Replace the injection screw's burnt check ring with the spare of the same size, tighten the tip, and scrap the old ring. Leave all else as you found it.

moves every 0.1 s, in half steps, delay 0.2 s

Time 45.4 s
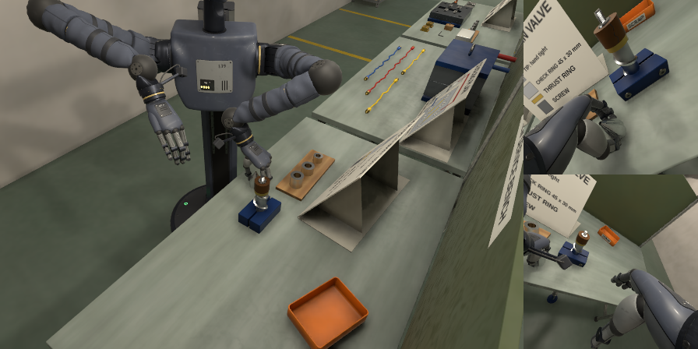C542 R444660451500600500563500422096t515488623i521606624m504606625r487607622l472604602e357589500 L502708471500600500415500553028t515475624i524431625m506433625r490457555l478458551e546616478

hold
hold
Rr500499500
Ri501500500m501500500r500480501l501492504
Ri502500500m502500500r501448487l503463506
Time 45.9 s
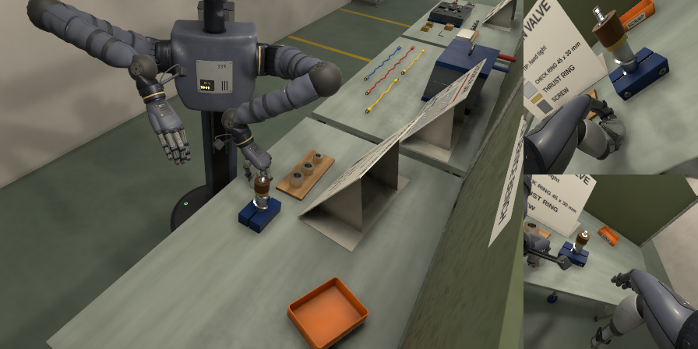C542 R444660451500600500563500422096t515488623i521606624m504606625r487607622l472604602e357590500 L502708471500600500415500553028t514475624i524431625m506432625r490457555l478458551e546616478

Rr502437457l507439486
Ri502500500r502457447l506445457
Rr502485460l505472453 Lt502479494m500510496
Rr501498486l501496471
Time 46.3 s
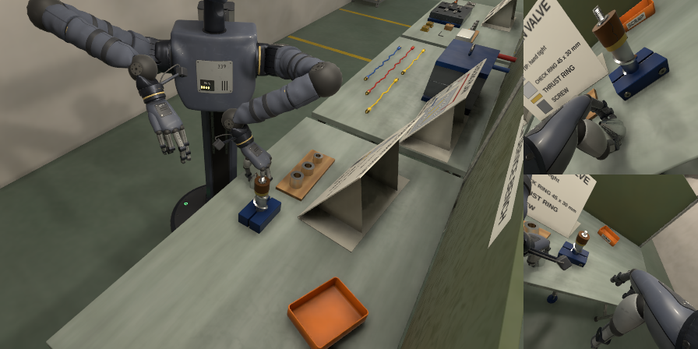C542 R444660451500600500563500422096t515488623i523606624m506606625r489541584l478543590e357590500 L502708471500600500415500553028t514475624i524431625m506432625r490457555l478458551e546616478

Rr500500498l500501491
Rr500500498l500501497 L500500500t502484496i499509498m500507497
Rr500500498 L500498500t500494499i499503499m500503499
Rr500500498l500500499 Lt500501500i500499500m500499500
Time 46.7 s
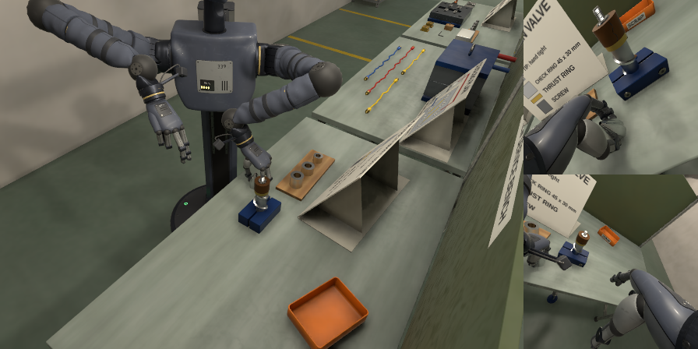C542 R444660451500600500563500422096t515488623i524605624m506606625r490540570l479539561e357590500 L502708471500600500415500553028t515475624i524431625m506433625r490457555l478458551e546616478

Rr500500498 L500496500t500502500i500498500m500498500
L500494500t500503500i500497500m500497500
L500480502t500504500i500496500m500496500
L500462502t500512500i500488500m500487500r500502504l500502504
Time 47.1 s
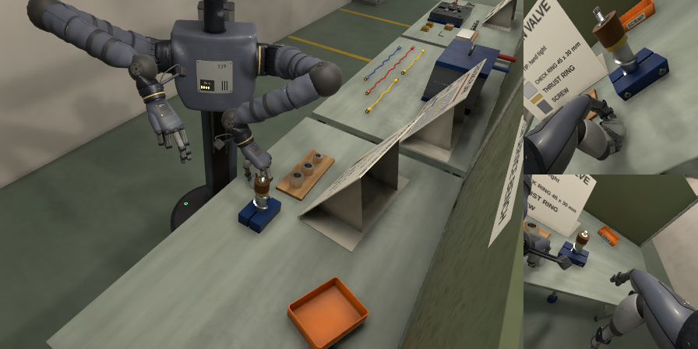C542 R444660451500600500563500422096t515488623i524605624m506606625r490540567l479539560e357590500 L502707471500600500415500553034t514478624i524428625m506430625r490457555l478458551e546616478

L500440500r500501503l500501503
L502424498500506498500t501502500i500498500m500497500r500502507l501502506
L506434494500524500500t501505500i500495500m500494500r500501504l501500503
L514454488500544500500t501510500i500490500m500490500l500500503e551464541
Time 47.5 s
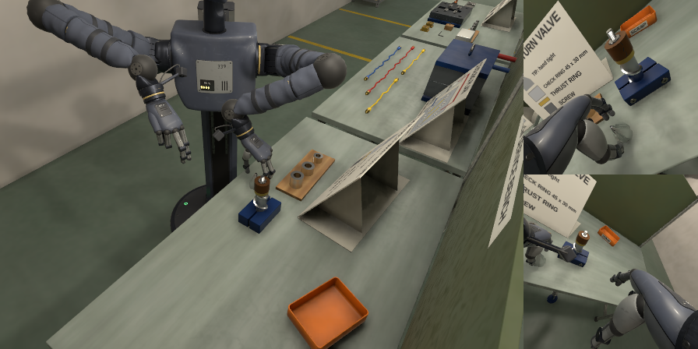C542 R444660451500600500563500422096t515488623i524605624m506606625r490540566l479539560e357590500 L502695471500600500416500555055t514488624i524418625m506418626r490459559l478460554e550608482

L520478483500558500500t500511500r500500502l500500502e565478546
L523494481500566500500r500500502e575494550
L523500481500568500500r500500502e584506556
L524500483500568500500r500500502l501500501e594530565
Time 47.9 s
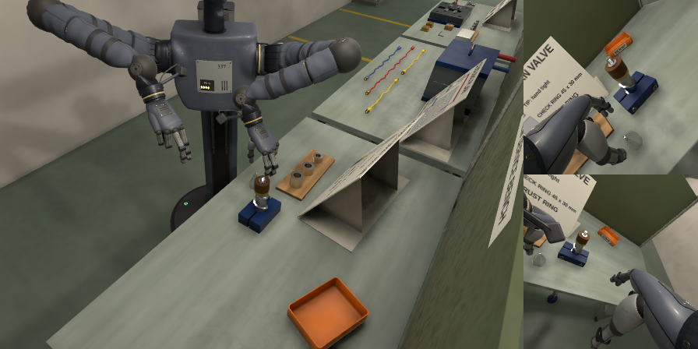C542 R444660451500600500563500422096t515488623i524605624m506606625r490540566l479539560e357590500 L506689467500600500445500583073t515497624i524409625m506409626r490460563l478460558e563603492

L524500487500568500500r500500502e608560575
L528500491500568500500e604574587
L534502495500568502500l500501501e593574601
L536502499500568502500e575562604
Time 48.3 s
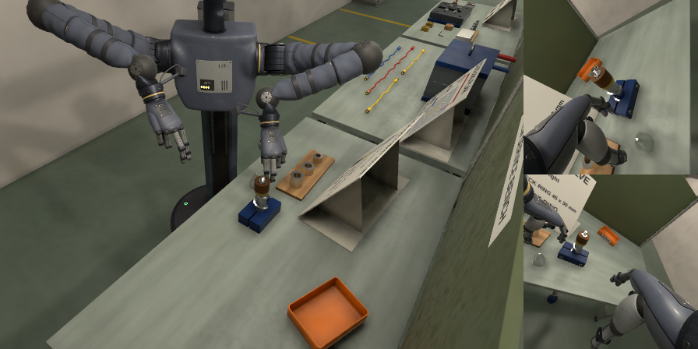C542 R444660451500600500563500422096t515488623i524605624m506606625r490540566l479539560e357589500 L510689465501600501487499599075t515498624i524408625m506409626r490460565l479460559e578610503

L538500505500568500500e559556602
R498500502t500503501i500494501m500497500 L540500509500566500500e543548593
R488500506500498500500t500511501i500485501m500488500 L540500511500564500500
R474500513500496500500t500512501i500486501 L540500511500562500500
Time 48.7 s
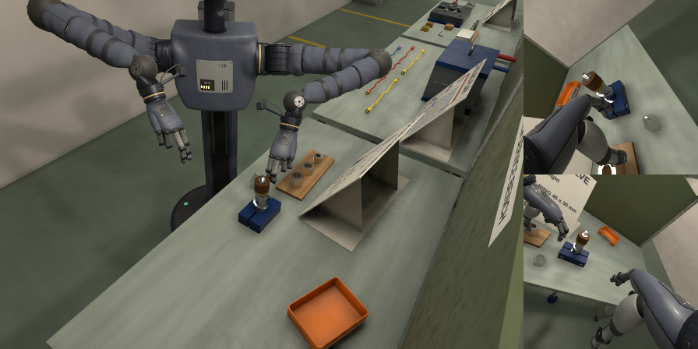C542 R444660451500600500563500422096t515488623i524604625m506606625r490540566l479539560e357589500 L520689465501600501542499591075t515498624i524408625m506409626r490460566l478461560e597626530

R455502523500492500500t500513500i500489500m500488500 L540500513500560500500
R435502530500490500500t500509500i500496500m500495500 L542500515500562500500
R419504538500486500500i500497500m500495500 L543500519500564500500
R411502544500484500500t500504500i500499500m500499500 L547498525500566500500
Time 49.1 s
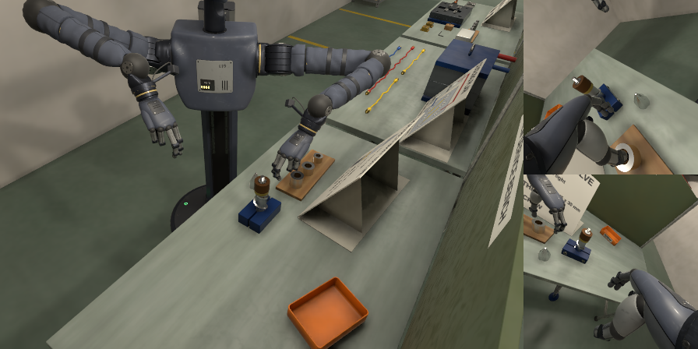C542 R437660455500600500566500425074t515502624i524589626m506593625r490540566l479539560e351592504 L527689468501600501574499567075t515498624i524408625m506409626r490460566l478461560e599630539

R411504546500484500500t500509500i500496500m500496500r500500498l500500499 L555500540500562502500
R415504544500484502500t500502500i500499500m500499500r500500499l501500500 L560500558500552502500
R423504540502486502500t500498500m500497500r500501500 L558500568500534500500
R437502534502488502500t500496500i500502500r500500501l500500501 L546500563
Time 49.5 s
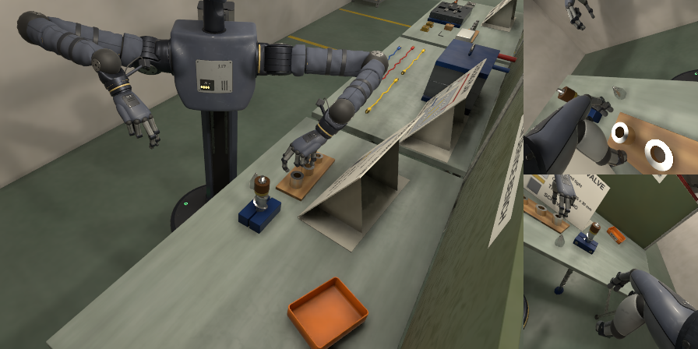C542 R418661464501600499574499433063t515510624i524586626m506589625r490540565l479539559e333608520 L538689475500600500596501528075t515498624i524408625m506409626r490460566l478461560e600634546

R455502525502490502500 L531502549502500498500
R472500513t500499500 L517502530
R484500504 L510502516502498498500
R492500500 L504502508502498498500
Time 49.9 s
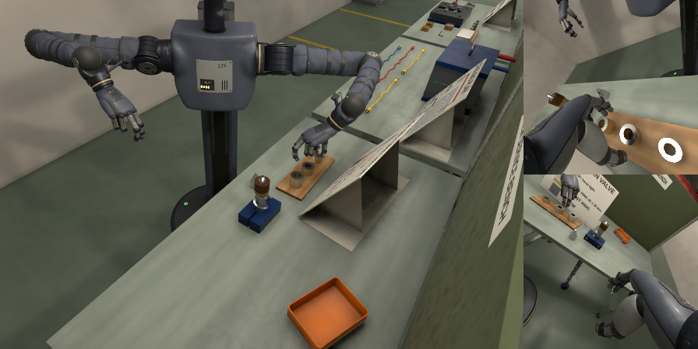C542 R405661470500600499580499439066t515507624i524587626m506587625r490540566l478539560e325627534 L547689488499600499598501519075t515498624i524408625m506409626r490460566l478461560e600641562

R496500500500498500500 L502500504
hold
R500500502
hold
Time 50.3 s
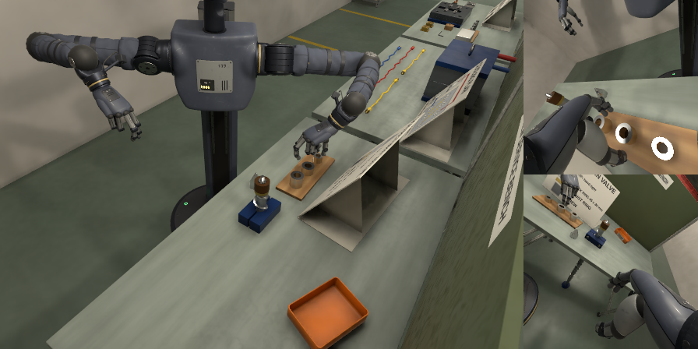C542 R404661470500600500580500440066t515506624i524587626m506587625r490540566l478539560e324628535 L548689489500600500598500520075t515498624i524408625m506409626r490460566l478461560e600642563

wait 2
R498500498500502500500
R494500496500504498500
R490500492500506496500
R484500490500510494500
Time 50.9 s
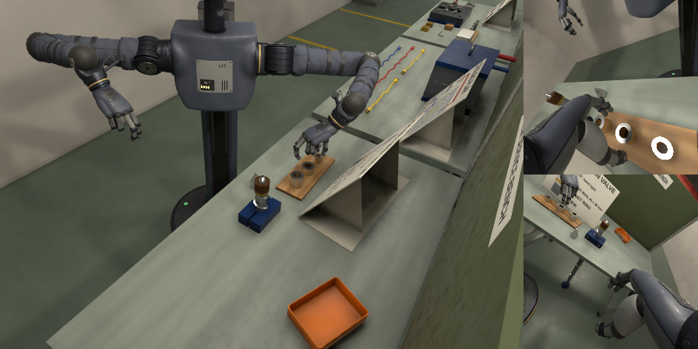C542 R404661470500600500579500439066t515506624i524587626m506587625r490540566l478539560e324629535 L548689489500600500598500520075t515498624i524408625m506409626r490460566l478461560e600642563

R480500485500512492500
R478500483502514490500
R477500481502516488500
R475502479500516484500
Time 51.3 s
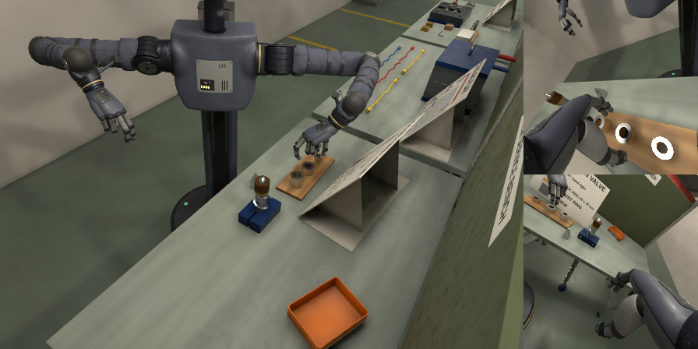C542 R400661468506600500575496433066t515506624i524587626m506587625r490540566l478539560e324632537 L548689489500600500598500520075t515498624i524408625m506409626r490460566l478461560e600642563

R477506477500516482500e500548512 Le498500500
R479510475502518482500e502552506
R481510471505516480500e504556500 Le500502502
R487514470505514478500e508558494
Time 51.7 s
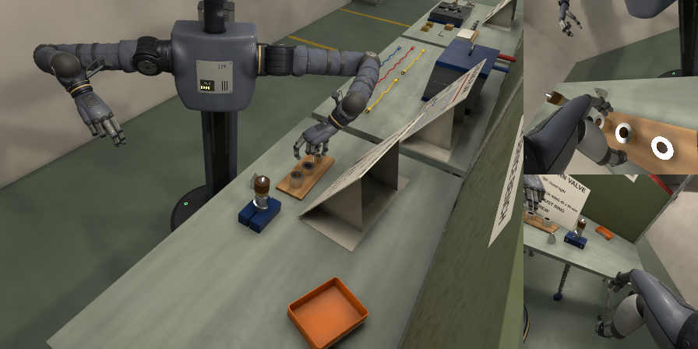C542 R396662463518598500565488425066t515506624i524587626m506587625r490540566l478539560e324640539 L548689489500600500598500520075t515498624i524408625m506409626r490460566l478461560e600642563

R497518468505514476500e510564490
R505520464507512476500e515564478
R515520460507508474500e521566467
R529520457507504474500e525564459
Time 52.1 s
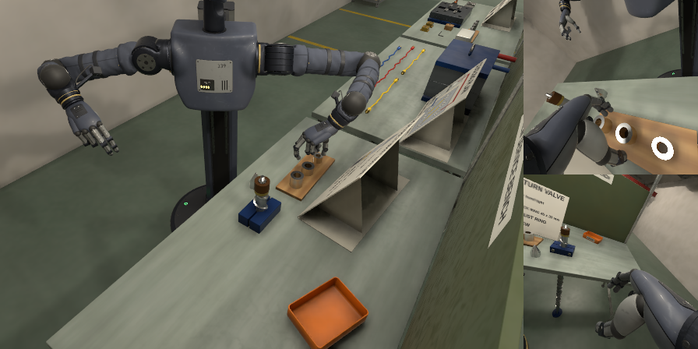C542 R394665456535594501553482417066t515506624i524587626m506587625r490540566l478539560e325653538 L548689489500600500598500520075t515498624i524408625m506409626r490460566l478461560e600642563

R543520455507502476500e529558449
R559516456509498480500e534552439
R573512456508494482500e540544429
R585506456506490484500e544534423
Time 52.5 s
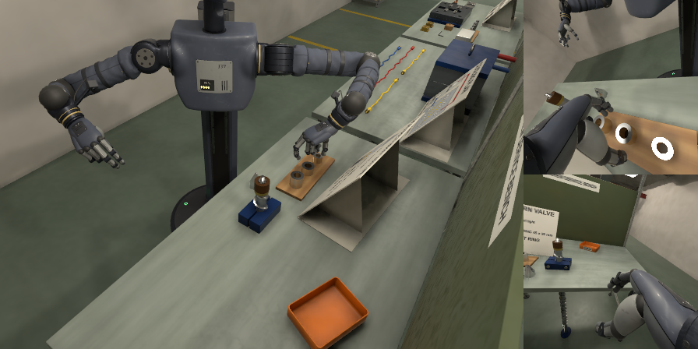C542 R403669447551586506548478415066t515506624i524587626m506587625r490540566l478539560e331666529 L548689489500600500598500520075t515498624i524408625m506409626r490460566l478461560e600642563

R595502459506488488500e548524417
R605498463504486492500e554512413
R615492467502484496500e561502410
R625488469502482500500e567492406
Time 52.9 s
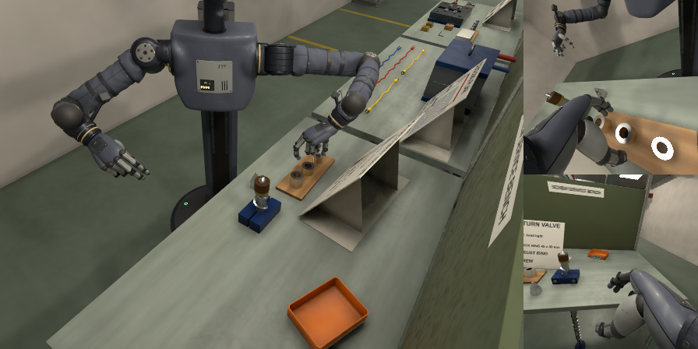C542 R423670438558579516553478418066t515506624i524587626m506587625r490540566l478539560e341674512 L548689489500600500598500520075t515498624i524408625m506409626r490460566l478461560e600642563

R631486474500480506500e575478402
R635482482496480510500e583470406
R634478490494482514500e588460412
R630478498492482518500e590448420
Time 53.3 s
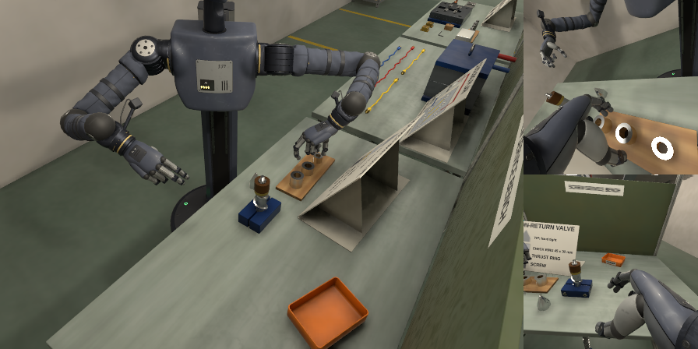C542 R450668433553581526565480427066t515506624i524587626m506587625r490540566l478539560e356672491 L548689489500600500598500520075t515498624i524408625m506409626r490460566l478461560e600642563

R622480503487482522500e588440432
R612482507485484524500e586438444
R602484511483488524500e581432454
R590486512481490523500e575430464
